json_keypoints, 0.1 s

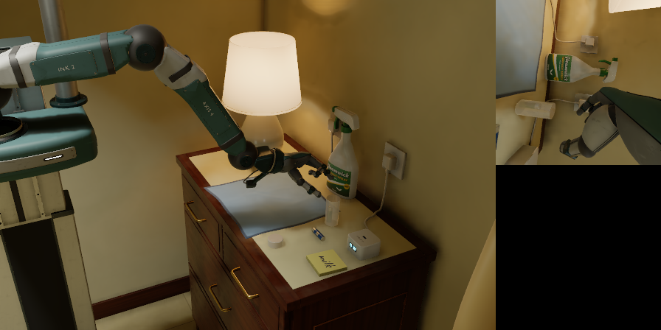R 229 744 142, 61 54 -57, -50 83 24, 37, tips 15 11 124, 15 83 125, 7 44 74. Camera 1211 74 828, -80 37 -47, 42 91 -1
{"arm": {"points": [155.6, 679.4, 210.7, 243.8, 720.5, 134.8, 214.9, 768.1, 148.7], "thumb": [15.0, 10.8, 124.4], "index": [15.4, 82.7, 125.3], "middle": [6.6, 43.8, 73.8]}}

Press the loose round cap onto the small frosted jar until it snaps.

{"arm": {"points": [164.8, 671.0, 230.3, 243.4, 703.7, 140.9, 219.9, 753.5, 156.9], "thumb": [15.0, 10.5, 124.3], "index": [15.4, 83.3, 125.3], "middle": [6.6, 43.8, 73.9]}}
